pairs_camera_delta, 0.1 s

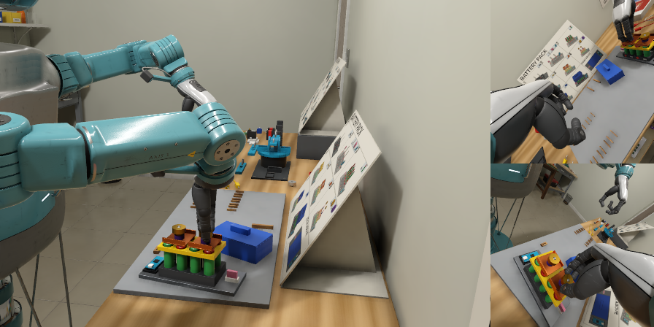R -69 115 772, -3 96 28, -6 -28 96, 19, tips 15 29 125, 24 64 126, 7 63 126. L -108 -67 1079, -3 96 29, -92 -14 37, 12, tips 18 -28 107, 18 -66 108, 6 -44 74. Camera 442, 2 -96 -28

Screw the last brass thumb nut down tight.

R: position x=-1 y=+0 z=+0 rotation rx=-0.2 ry=-0.6 rz=-0.1 grip=-16 thumb thumb_x=+0 thumb_y=+7 thumb_z=-2 index index_x=+0 index_y=-3 index_z=-1 middle middle_x=-1 middle_y=-2 middle_z=-2 | L: position x=+0 y=+0 z=+0 thumb thumb_x=+0 thumb_y=+0 thumb_z=+0 index index_x=+0 index_y=+1 index_z=+0 middle middle_x=+0 middle_y=+0 middle_z=+0
